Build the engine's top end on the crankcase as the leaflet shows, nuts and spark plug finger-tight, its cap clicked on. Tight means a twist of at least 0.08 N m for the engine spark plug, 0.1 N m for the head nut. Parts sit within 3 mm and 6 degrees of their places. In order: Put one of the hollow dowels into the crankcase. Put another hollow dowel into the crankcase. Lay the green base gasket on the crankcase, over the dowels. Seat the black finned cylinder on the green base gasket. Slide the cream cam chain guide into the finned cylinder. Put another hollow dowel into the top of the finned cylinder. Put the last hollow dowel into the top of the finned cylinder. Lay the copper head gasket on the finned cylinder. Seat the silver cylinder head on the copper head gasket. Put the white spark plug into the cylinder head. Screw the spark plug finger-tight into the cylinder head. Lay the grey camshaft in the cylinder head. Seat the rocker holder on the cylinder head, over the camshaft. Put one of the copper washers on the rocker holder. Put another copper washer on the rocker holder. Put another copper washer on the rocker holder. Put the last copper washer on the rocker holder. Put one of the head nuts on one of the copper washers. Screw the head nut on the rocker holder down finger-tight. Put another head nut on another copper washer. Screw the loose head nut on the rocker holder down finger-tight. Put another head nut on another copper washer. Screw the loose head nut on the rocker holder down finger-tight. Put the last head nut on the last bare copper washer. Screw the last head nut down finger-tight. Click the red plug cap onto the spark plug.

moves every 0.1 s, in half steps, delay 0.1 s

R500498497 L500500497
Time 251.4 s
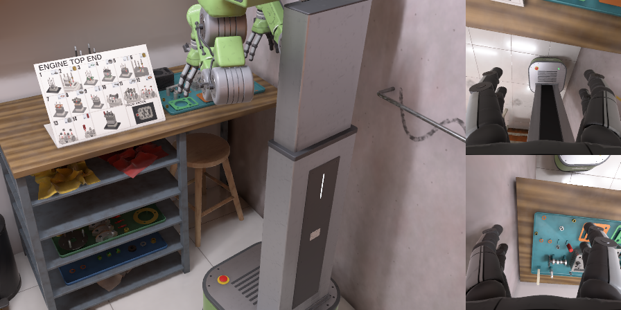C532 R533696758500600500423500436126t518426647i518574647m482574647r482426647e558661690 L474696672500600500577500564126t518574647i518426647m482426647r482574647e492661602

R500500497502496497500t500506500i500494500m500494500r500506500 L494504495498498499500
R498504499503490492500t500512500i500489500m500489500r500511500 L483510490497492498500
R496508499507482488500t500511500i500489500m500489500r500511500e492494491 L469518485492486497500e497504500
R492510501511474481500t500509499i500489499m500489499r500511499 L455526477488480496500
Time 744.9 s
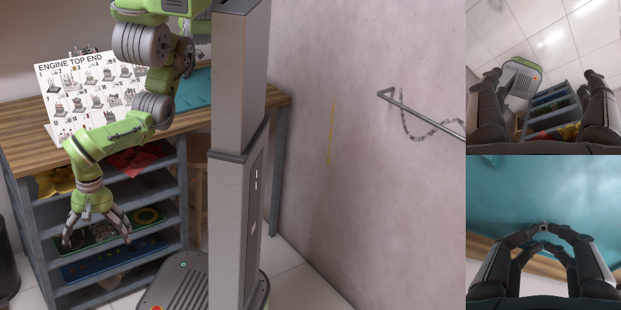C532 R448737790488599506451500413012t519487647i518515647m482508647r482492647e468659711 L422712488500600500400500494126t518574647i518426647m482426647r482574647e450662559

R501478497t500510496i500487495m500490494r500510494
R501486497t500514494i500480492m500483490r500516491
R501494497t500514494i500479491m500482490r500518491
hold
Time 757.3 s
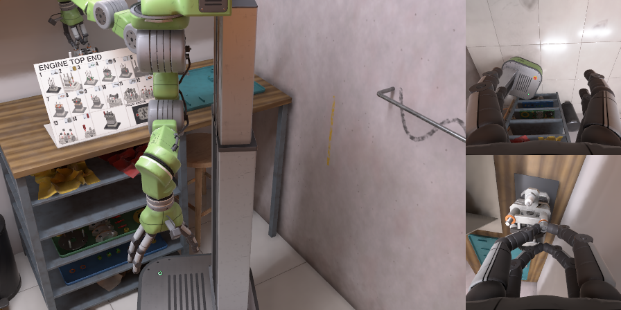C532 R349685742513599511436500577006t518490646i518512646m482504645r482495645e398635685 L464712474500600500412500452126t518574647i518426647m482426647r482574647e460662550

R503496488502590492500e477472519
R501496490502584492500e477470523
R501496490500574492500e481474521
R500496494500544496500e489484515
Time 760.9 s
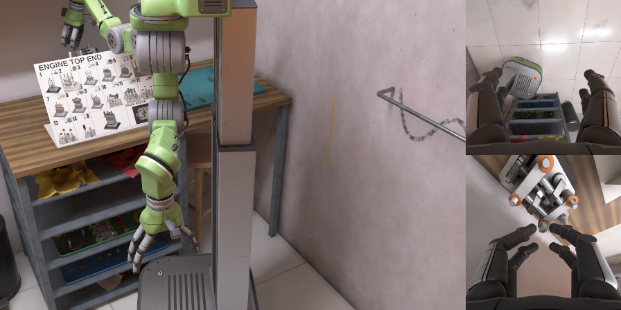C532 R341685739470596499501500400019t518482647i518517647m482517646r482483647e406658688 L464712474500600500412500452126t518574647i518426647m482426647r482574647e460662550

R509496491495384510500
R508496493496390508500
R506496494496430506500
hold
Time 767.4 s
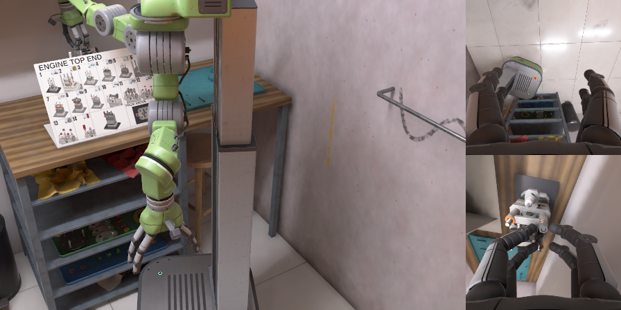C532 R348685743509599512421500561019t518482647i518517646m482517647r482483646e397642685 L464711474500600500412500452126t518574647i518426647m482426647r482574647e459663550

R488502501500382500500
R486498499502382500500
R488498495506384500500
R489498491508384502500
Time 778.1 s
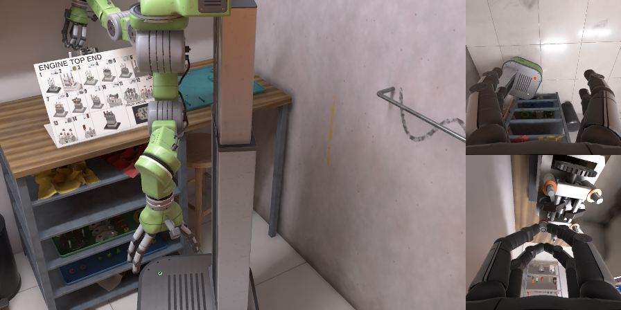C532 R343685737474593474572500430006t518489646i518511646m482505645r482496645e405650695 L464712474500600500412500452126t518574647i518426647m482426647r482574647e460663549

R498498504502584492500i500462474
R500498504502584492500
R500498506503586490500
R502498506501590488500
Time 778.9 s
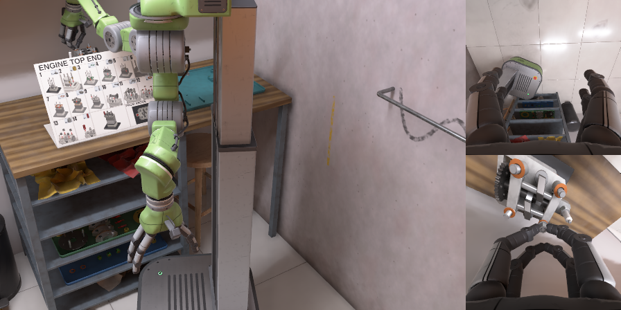C532 R342685742481597512443499418006t518489646i518511646m482505645r482496645e405656684 L464712474500600500412500452126t518574647i518426647m482426647r482574647e459663549

R512498507492608494500
R514498505492610496500
R516498501494610498500
R516498499496608500500
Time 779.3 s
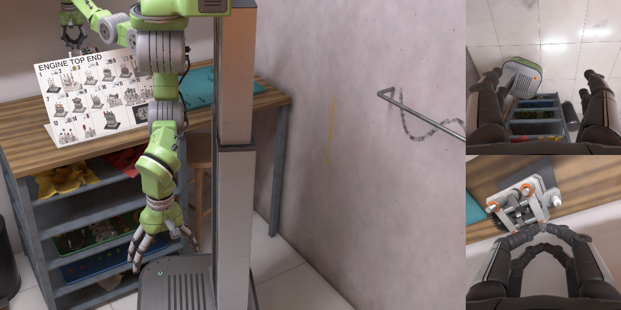C532 R344686743496599515403500474006t518489646i518511646m482505645r482496645e401649684 L464712474500600500412500452126t518574647i518426647m482426647r482574647e459663549

R516498495498608500500
R516498493500608500500
R513498489504606498500
R511498487504602496500
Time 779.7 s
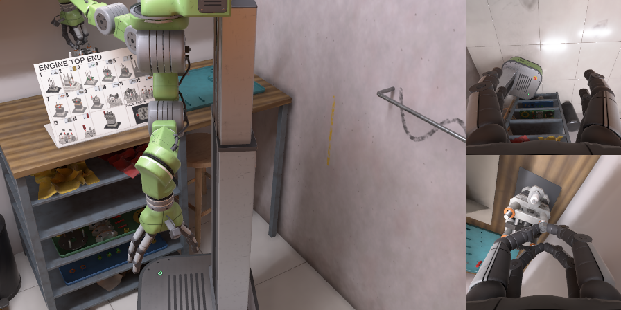C532 R348686743509599512419500559006t518489646i518511646m482505645r482496645e399640685 L464712474500600500412500452126t518574647i518426647m482426647r482574647e460663549

R509498487504598494500e481462509
R507496486504594492500e477472515
R503496486503592490500e475476520
R501498488501590490500e474476524 Le500492502
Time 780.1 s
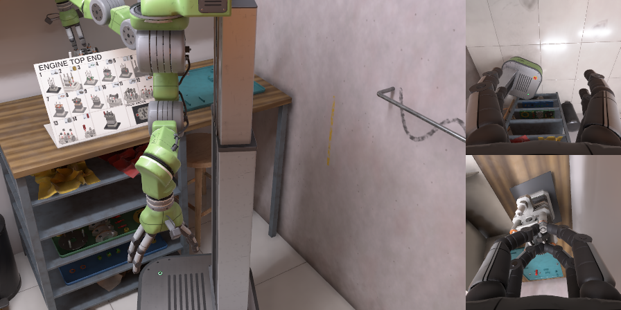C532 R349686740520598505477500597006t518489646i518511646m482505645r482496645e395632686 L464712474500600500412500452126t518574647i518426647m482426647r482574647e460663549

R501498490500570492500e481478521
R502498494500536496500e491488511
hold
R502498498
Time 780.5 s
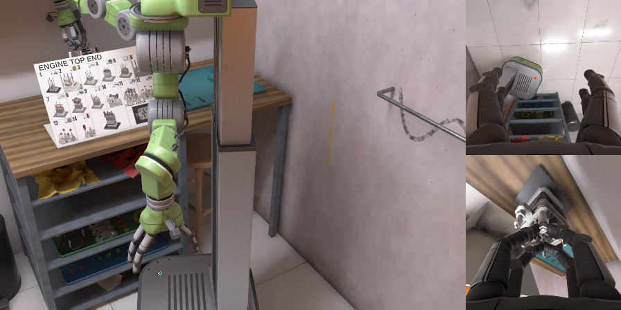C532 R349685739525597495517500598006t518489646i518511646m482505645r482496645e391628690 L464712474500600500412500452126t518574647i518426647m482426647r482574647e459662550

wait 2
Rt500516493i500478490m500480489r500521489
Rt499500500i500499500m500499500r500501500
Rt500499500i500501500m500501500r500499500
Rt500499500i500501500m500501500r500499500
Rt500499499i500501499m500501499r500499499
Rt500498499i500502499m500502499r500498499
Rt500494500i500505500m500508500r500491500
Ri500505500m500508501r500490501
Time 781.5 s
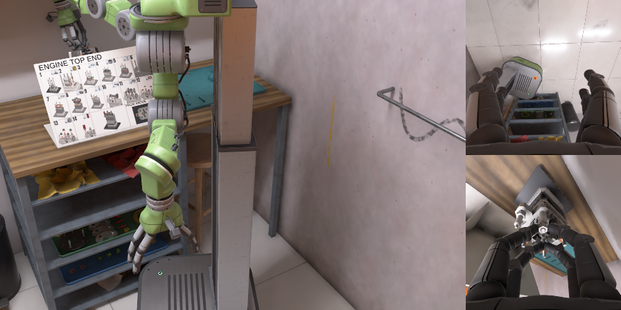C532 R349685739525597495517500599012t518486646i518514646m482508645r482493646e391628690 L464712474500600500412500452126t518574647i518426647m482426647r482574647e459662550

Rt500497500i500503500m500507501
Rt500501500
R504498500500474504500i500499500r500498500
R504498506499428510500
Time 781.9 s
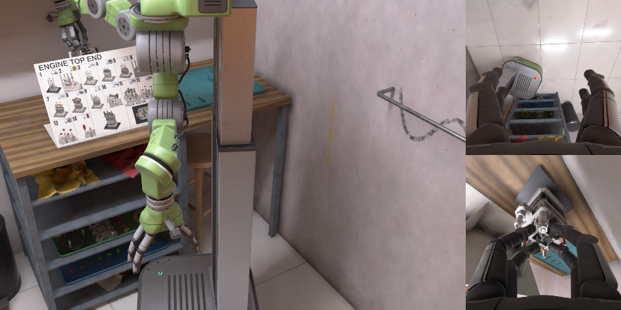C532 R349685739525597495517500599021t518481646i518518646m482516646r482484647e391628690 L464712474500600500412500452126t518574647i518426647m482426647r482574647e459662550

R503500510499396512500m500501500r500499500e526558474
R501500512497386512500
R497498512496384508500
R493500510496382506500
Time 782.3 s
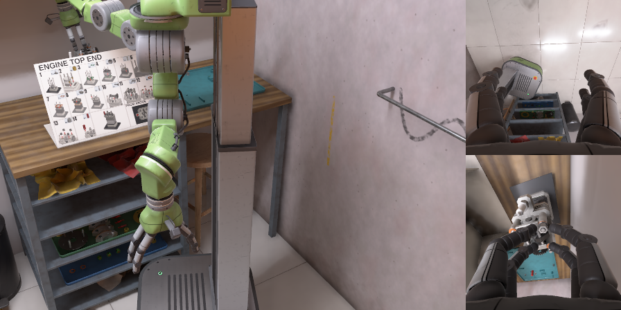C532 R349686741516598508454500589019t518483646i518517646m482517646r482483647e396639686 L464712474500600500412500452126t518574647i518426647m482426647r482574647e459662550

R490500507496382504500
R488500505498384500500
R488498501502384500500
R488498497504384500500
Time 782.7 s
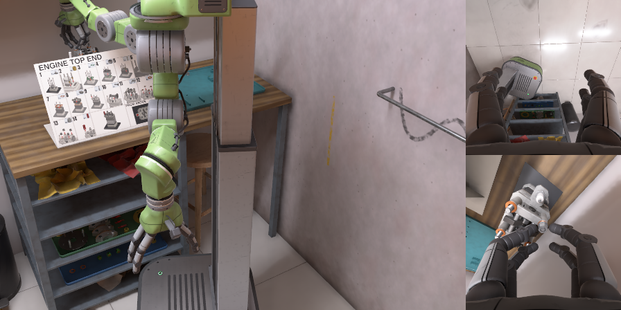C532 R346686744503599514403500523019t518483646i518517646m482518646r482483647e398648685 L464712474500600500412500452126t518574647i518426647m482426647r482574647e459662550

R490496493506384502500
R491494489510384505500
R493498488510382507500
R495498488509382511500
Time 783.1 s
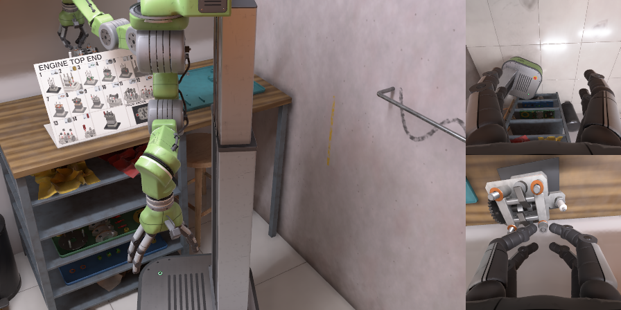C532 R343686743489598515419499442019t518483646i518517646m482518646r482483647e401655685 L464712474500600500412500452126t518574647i518426647m482426647r482574647e459662550

R499496486507384512500
R501496486503384514500
R505496486501384514500
R507496488497384514500
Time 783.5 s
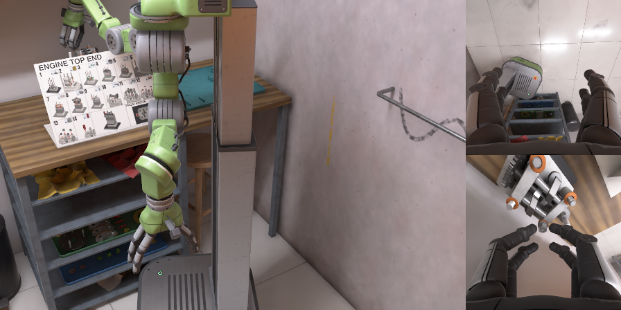C532 R341685740472596502491500400019t518483646i518517646m482518646r482483647e406659687 L464712474500600500412500452126t518574647i518426647m482426647r482574647e459662550

R509496489495382512500
R508496493495384510500
R508496495496410508500
R506496494498456504500
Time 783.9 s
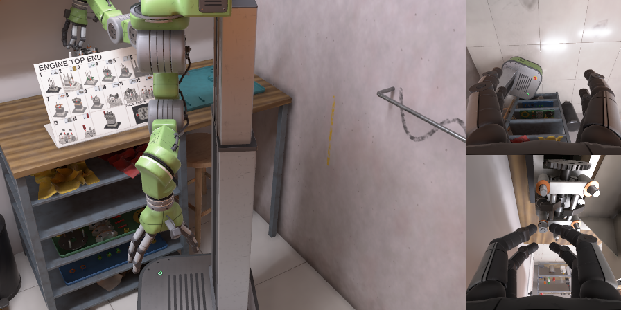C532 R342685737472593478562500421019t518483646i518517646m482518646r482483647e405650695 L464712474500600500412500452126t518574647i518426647m482426647r482574647e459662550

R504496496500488500500
hold
hold
hold
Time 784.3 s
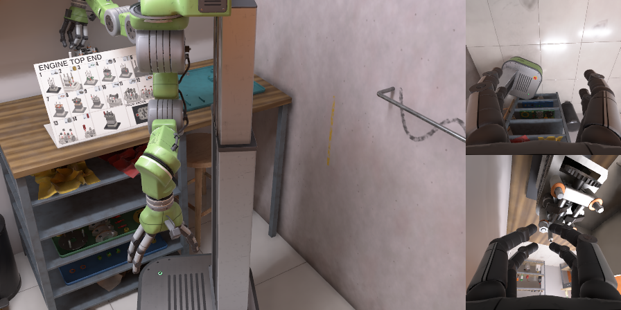C532 R343685736478592468583500444019t518483646i518517646m482518646r482483647e403646698 L464712474500600500412500452126t518574647i518426647m482426647r482574647e459662549

Rt500505500i500496500m500496500r500505500
hold
Ri500496500m500496500r500505500
Rt500505500i500496500m500496500r500505500
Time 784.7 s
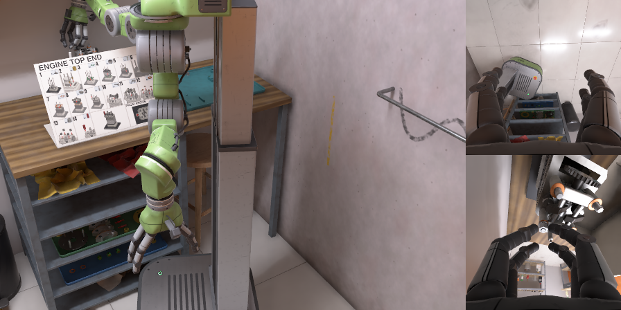C532 R343685736478592468582500443013t518486647i518515646m482515646r482486647e403646698 L464712474500600500412500452126t518574647i518426647m482426647r482574647e459662550

Rt501500500i500501500m500496500r500505500
Ri500501500m500496500r500505500
Rm500496500r500505500
Rm500496500r500505500
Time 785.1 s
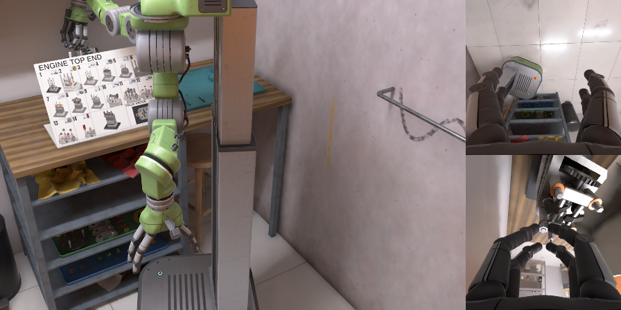C532 R343685736478592468582500443012t519487647i518515647m482511646r482491647e403646698 L464712474500600500412500452126t518574647i518426647m482426647r482574647e460662550

Rm500495500
Rm500495500
R502498498502518500500t500507497i500491496m500492496r500509495
R500498500502550498500t500518492i500475488m500477486r500525485e517526477 Le500502500
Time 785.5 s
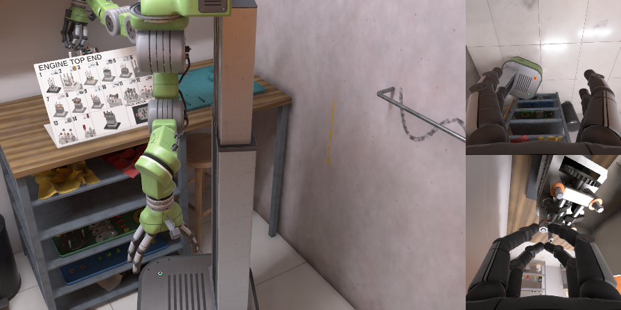C532 R343685736478592468582500443013t519487647i518515647m482508647r482494647e403646697 L464712474500600500412500452126t518574647i518426647m482426647r482574647e459662550

R498498502502576496500t500527485i500462477m500464474r500538473
R498498502504584494500t500529483i500462475m500462472r500539470
R498498504504584494500
R498498504502584492500i500463476m500463473
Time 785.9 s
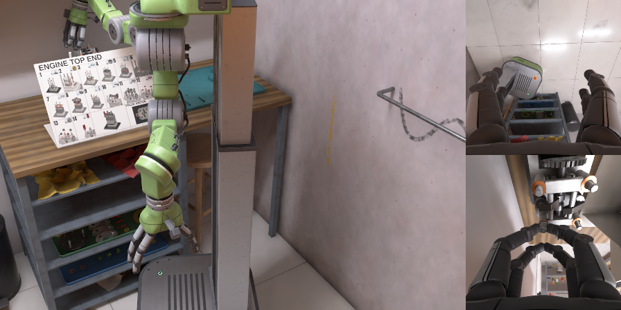C532 R342685738469594483547500412006t519489646i518511645m482506645r482496646e407653692 L464712474500600500412500452126t518574647i518426647m482426647r482574647e459662549

R500498506501586490500
R500498506499588488500
R502498508497594488500
R503498508497602488500
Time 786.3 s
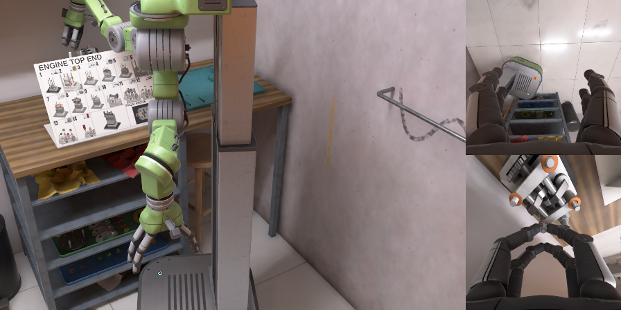C532 R341686740472596504486500401006t519489646i518511645m482506645r482497646e407656686 L464712474500600500412500452126t518574647i518426647m482426647r482574647e459662550

R507498508495606490500
R509498509493608492500
R512498507490608493500
R514498505490608495500
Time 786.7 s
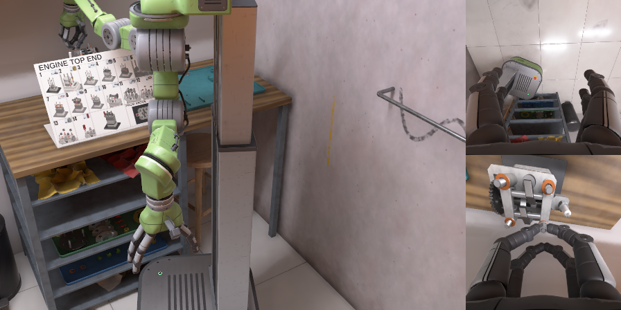C532 R343686743488598515421500438006t519489646i518512645m482506645r482497646e403652683 L464712474500600500412500452126t518574647i518426647m482426647r482574647e459662550

R516498503494610500500
R516498499496610500500e488472505
R516498495498608500500
R514498493502608500500
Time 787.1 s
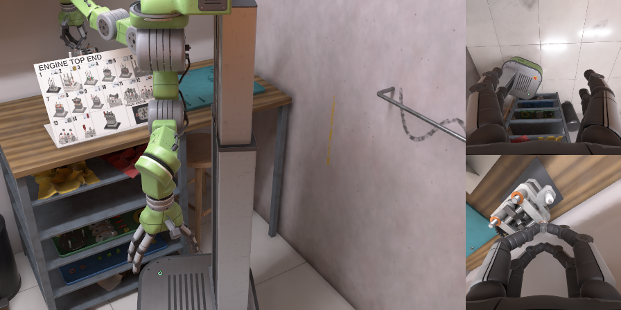C532 R346686743502599514401500514006t519489646i518512645m482506645r482497646e400645684 L464712474500600500412500452126t518574647i518426647m482426647r482574647e460662550

R513496491504608498500
R511496489504604496500
R507496488504598494500e481462509
R505496488504592492500e477472513
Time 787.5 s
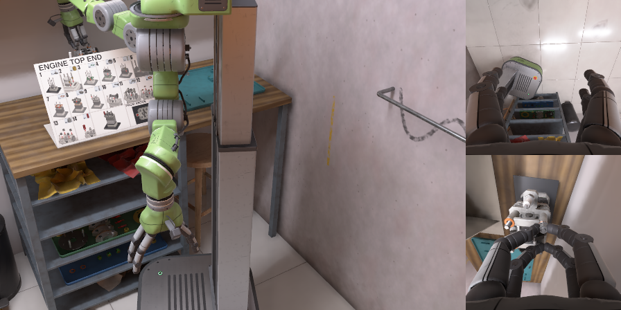C532 R349686742513599510439500579006t519489646i518512645m482506645r482497646e397636685 L464712474500600500412500452126t518574647i518426647m482426647r482574647e459662550

R503496488503590490500e475474518
R501496488503590490500e474472524
R501496490500570492500e483476521
R502496494500536496500e491486511
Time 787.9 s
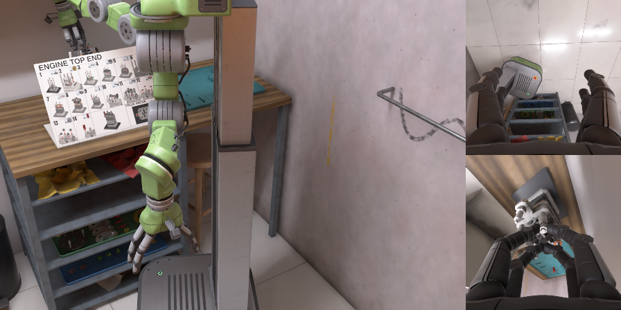C532 R349686739524597500501500600006t519489646i518512645m482506645r482497646e392630689 L464712474500600500412500452126t518574647i518426647m482426647r482574647e459662550

hold
hold
hold
Rt500515493i500480491m500479489r500521488
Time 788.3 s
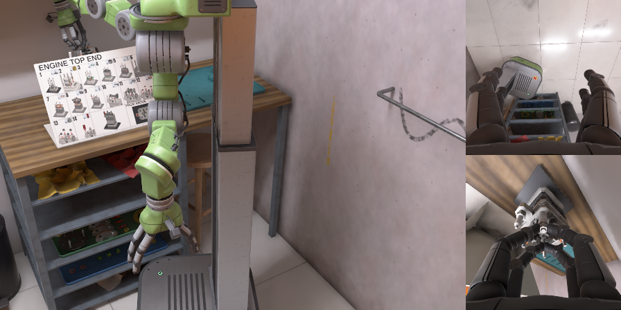C532 R349686738526597496517500599007t519489646i518512646m482506646r482496646e391628690 L464712474500600500412500452126t518574647i518426647m482426647r482574647e459662549

Rt499500500i500499500m500499500r500501500
Rt500499500i500501500m500501500r500499500
Rt500499500i500501500m500501500r500499500
Rt500499499i500501499m500501499r500499499
Rt500498499i500502499m500502499r500498499
Rt500494500i500506500m500508500r500491500
R502498498i500506501r500490501
Rt500497501i500503501m500507501r500491501
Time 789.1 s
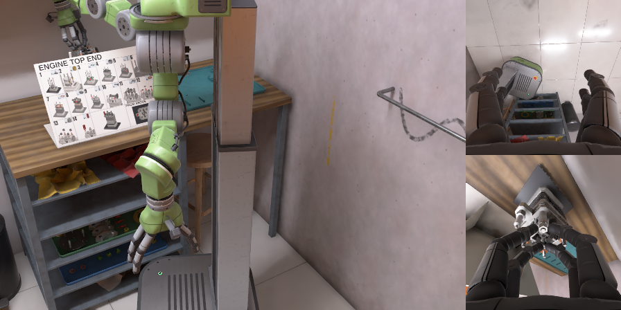C532 R349686739526597496517500599018t519483646i518517645m482512646r482490646e391628690 L464712474500600500412500452126t518574647i518426647m482426647r482574647e459662549

Rt500501501i500500501
R504498502500474504500t500501500i500498500
R504500506499430510500i500498500
R503500510499396512500i500499500
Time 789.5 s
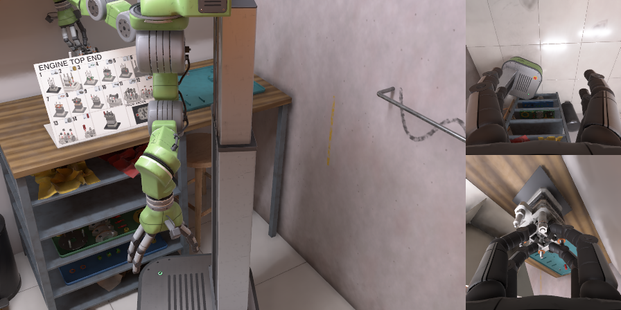C532 R349686739524597499503500600020t519482647i518518646m482517646r482483647e392630690 L464712474500600500412500452126t518574647i518426647m482426647r482574647e459662549

R501500510497386512500
R497498510495384510500
R493498510496384506500
R489500509496382502500
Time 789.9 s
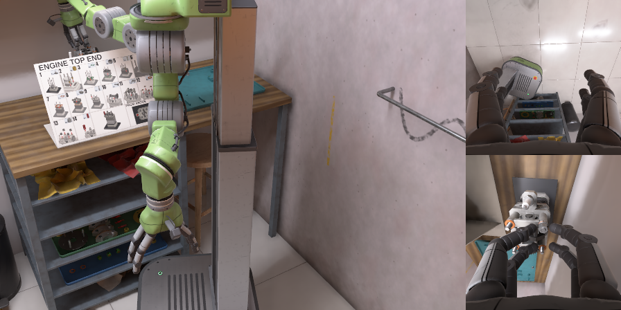C532 R348686742510599512428499569020t519482646i518518646m482517646r482483647e397644686 L464712474500600500412500452126t518574647i518426647m482426647r482574647e459662549

R488500505498382500500
R488498501500384500500
R488498497504384500500
R488496493508384502500
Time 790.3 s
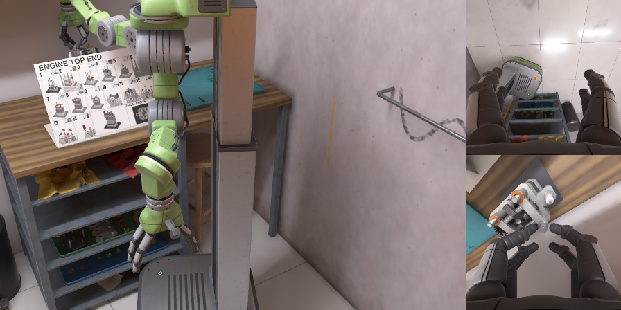C532 R345686744499599515400500491020t519482646i518518646m482517646r482483647e399651686 L464712474500600500412500452126t518574647i518426647m482426647r482574647e459662550

R491496489510384505500
R493496488510384507500
R495496488509382511500
R499498486507382512500
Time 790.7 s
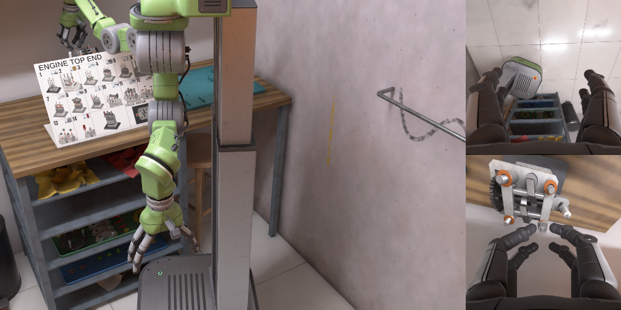C532 R342686742482597513441500419020t519482646i518518646m482517646r482483647e402658685 L464712474500600500412500452126t518574647i518426647m482426647r482574647e459662549

R503496486503384514500
R505496486499384514500
R507496488497384514500
R509496491497384512500
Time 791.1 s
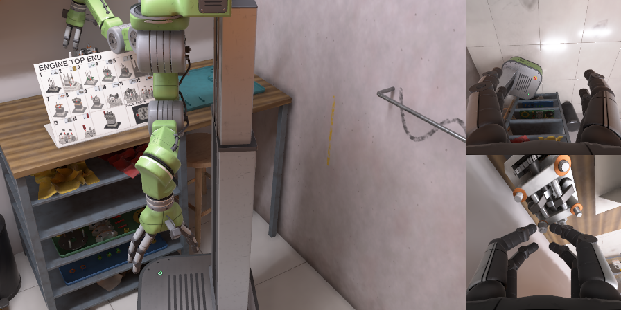C532 R342685738469595492523499403020t519482646i518518646m482517646r482483647e406659689 L464712474500600500412500452126t518574647i518426647m482426647r482574647e460662549

R509498491495384510500
R508496493496410506500
R506496496498454504500
hold
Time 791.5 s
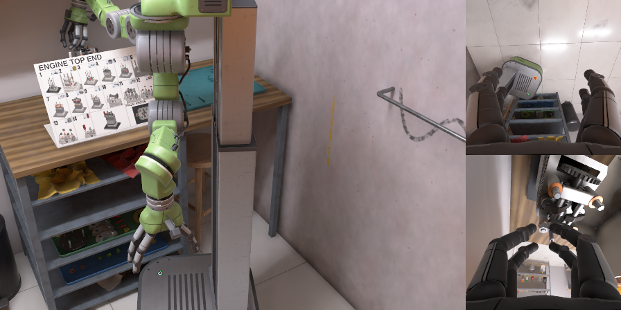C532 R343685736478592469581500442019t519482646i518518646m482517646r482483647e403649697 L464712474500600500412500452126t518574647i518426647m482426647r482574647e459662549

hold
hold
Rt500505500i500496500m500495500r500506500
R502498498
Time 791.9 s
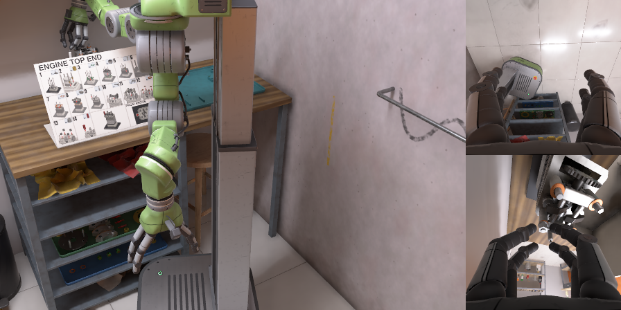C532 R343685736478592469582500443019t519482646i518518646m482517646r482483647e403648698 L464712474500600500412500452126t518574647i518426647m482426647r482574647e459662549

Ri500495500m500495500
Rt500505500i500495500m500495500r500506500
Ri500500501m500495500r500506500
Rt500499500m500495500r500506500
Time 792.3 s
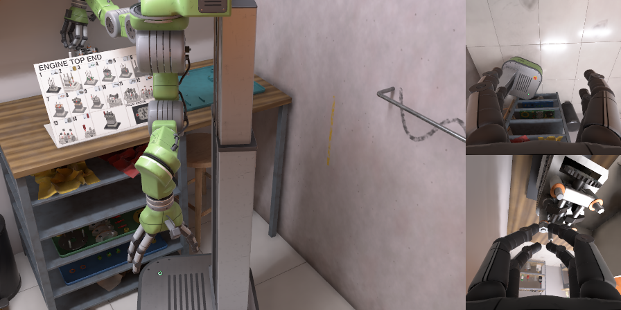C532 R343685736478592469582500443011t519487647i518514647m482511647r482490647e403648698 L464712474500600500412500452126t518574647i518426647m482426647r482574647e460662549

Ri500501500m500495500r500505500
Rt500503499i500497499m500499499r500502499
Rt500515495i500481492m500484492r500517491
Rt500525487i500467481m500470480r500531479
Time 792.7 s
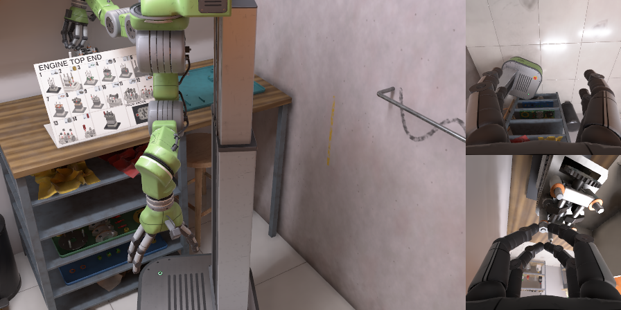C532 R343685736478592469582500443011t519487647i518514647m482508647r482494647e403648698 L464712474500600500412500452126t518574647i518426647m482426647r482574647e459662549

R502498498500518498500t500527485i500464477m500467477r500534476
R500498500502550498500t500520489i500471484m500475485r500525484e515522479 Le500502500
R498498502504574496500t500514494i500480491m500483492r500517491
R498498502504582494500t500517492i500478489m500479489r500521488
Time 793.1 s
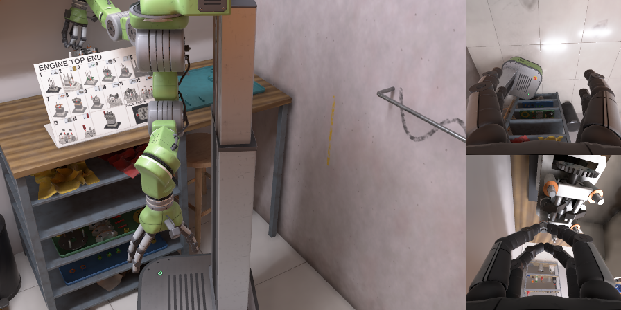C532 R342685737473593475567500426005t519490646i518511646m482506645r482496646e405650696 L464711474500600500412500452126t518574647i518426647m482426647r482574647e460663549

R498498502504584494500t500520490i500474486m500475485r500525484
R498500504502584492500t500523487i500470483m500471482r500529481
R500500506501586490500t500526485i500467480m500468479r500532478
R500500506499590488500t500528483i500463477m500465475r500535474
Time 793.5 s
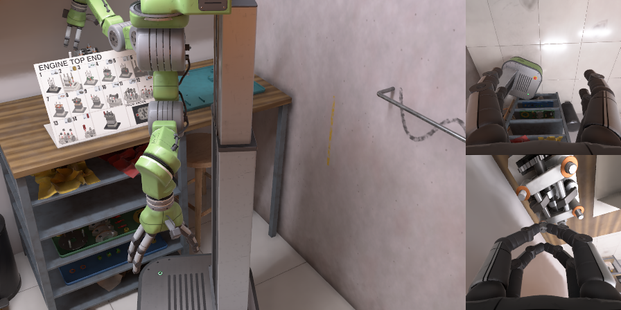C532 R341686739469595496511500401006t518489647i518511646m482506645r482496645e407657689 L464712474500600500412500452126t518574647i518426647m482426647r482574647e459663549

R502500508497594488500t500530481i500462474m500464473r500536472
R503500508495602488500
R507500508495608490500i500462475
R509500509493610492500
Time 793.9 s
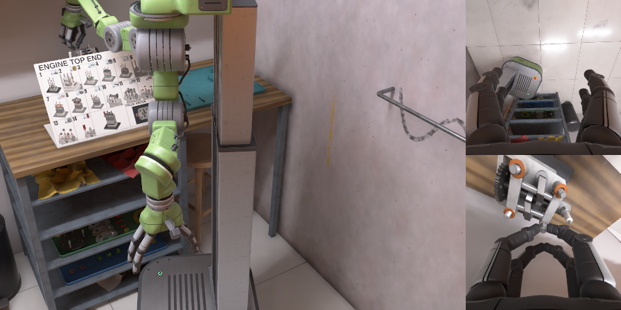C532 R342686742481597512443499418006t518489646i518511646m482505645r482496645e404656684 L464712474500600500412500452126t518574647i518426647m482426647r482574647e459663549

R512500507492610494500e478474505
R514500505492610496500e486490503 Le500494500
R516500503494610498500
R516498499496610500500
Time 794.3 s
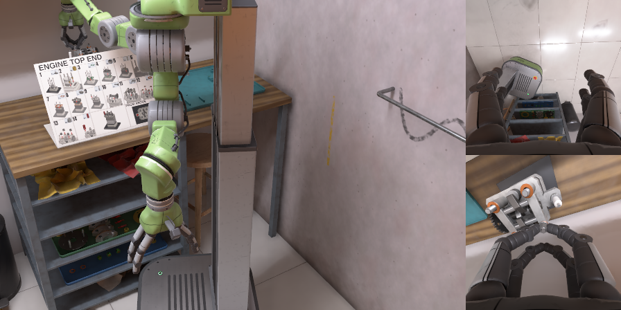C532 R345686744497599515401500484006t518489646i518511646m482505645r482496645e400651685 L464712474500600500412500452126t518574647i518426647m482426647r482574647e460662549

R516498495498610500500
R514498493502610500500
R513498491504608498500
R511498489504602496500
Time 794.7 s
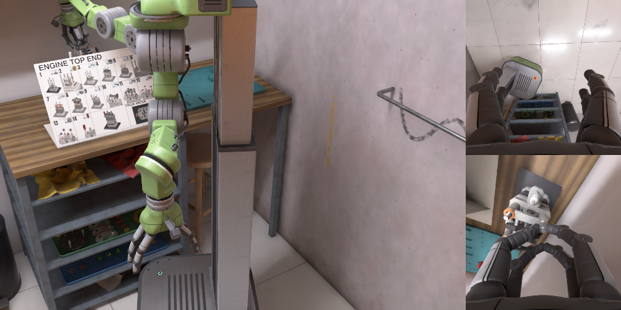C532 R348686743508599513414500552006t518489646i518511646m482505645r482496645e398644685 L464712474500600500412500452126t518574647i518426647m482426647r482574647e459662550

R507498488504596494500
R505498488504592492500
R503498488502590492500e479458517
R501498488501588490500e476470525
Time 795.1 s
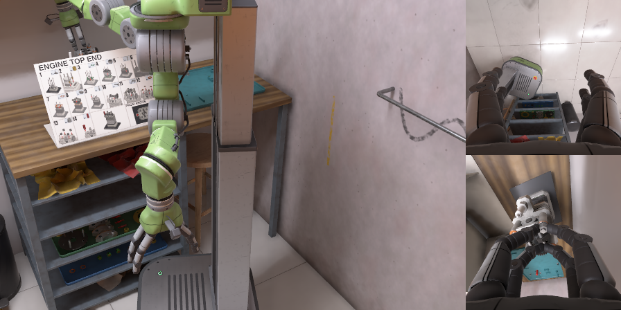C532 R349686740521598505477500597006t518489646i518511646m482505645r482496645e395633686 L464712474500600500412500452126t518574647i518426647m482426647r482574647e459662550

R501498490500568492500e481480521
R502498496500534496500e491490509
hold
R502498498500502500500
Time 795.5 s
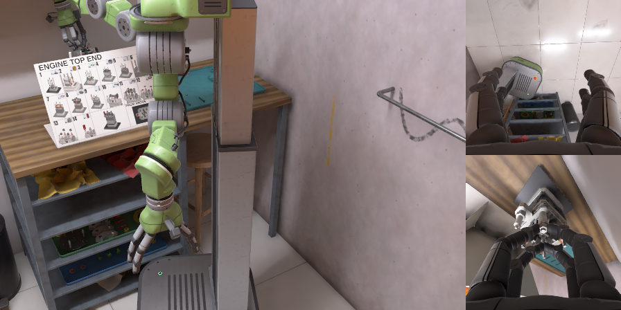C532 R349686739525597496517500599002t518491646i518509645m482504644r482497645e391628690 L464712474500600500412500452126t518574647i518426647m482426647r482574647e459663549

Ri499464477m500465475
Rt501523487i499471484m500471482r500529481
Rt500512494i499484493m500484492r500516491
Rt500501500i500499500m500499500r500501500
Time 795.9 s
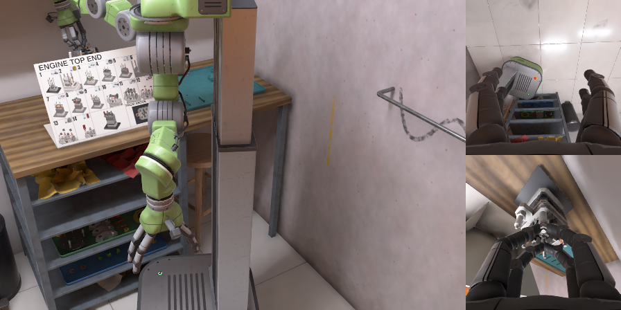C532 R349686738525597496517500599004t518490646i518510646m482505645r482496645e391628690 L464712474500600500412500452126t518574647i518426647m482426647r482574647e459663549

Rt499500500i500500499m500500499r500500499
Rt500500499i500500499m500501499r500500499
Rt500500499i500500499m500501499r500500499
Rt500499499i500500499m500501499r500499499
Rt500495499i500505500m500507500r500491500
Rt500494500i500506501m500508501r500490501
